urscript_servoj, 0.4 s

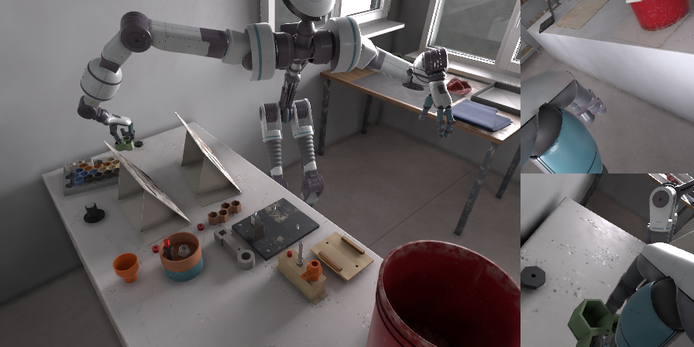R joints 8 111 -88 76 5 71 -26, -38 -847 121, 0 1 -100, -30 95 1, 14, tips 21 34 153, 23 80 154, 9 55 79. L joints 9 61 36 139 63 -88 29, 490 436 317, 0 0 -100, -100 0 0, 119, tips 21 14 152, 30 -130 154, 6 -130 154. Torso joints 433. Base. Camera 1618 -494 1028, -79 15 -59, 21 98 -2
servoj([0.1378, 1.9451, -1.5430, 1.3333, 0.0865, 1.2357, -0.4556]) # right
rq_move(226) # right
set_thumb([0.021, 0.034, 0.153]) # right
set_index([0.023, 0.080, 0.154]) # right
set_middle([0.009, 0.055, 0.079]) # right
servoj([0.1601, 1.0652, 0.6306, 2.4309, 1.0914, -1.5354, 0.4974]) # left
rq_move(0) # left
set_thumb([0.021, 0.014, 0.152]) # left
set_index([0.030, -0.130, 0.154]) # left
set_middle([0.006, -0.130, 0.154]) # left
set_torso([0.433])
set_base([0.000, 0.000, 0.0000])

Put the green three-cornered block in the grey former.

servoj([0.0959, 1.8357, -1.3895, 1.0270, -0.1327, 1.3542, -0.5156]) # right
rq_move(255) # right
set_thumb([0.024, 0.060, 0.145]) # right
set_index([0.027, 0.055, 0.146]) # right
set_base([0.000, 0.000, 0.0005])
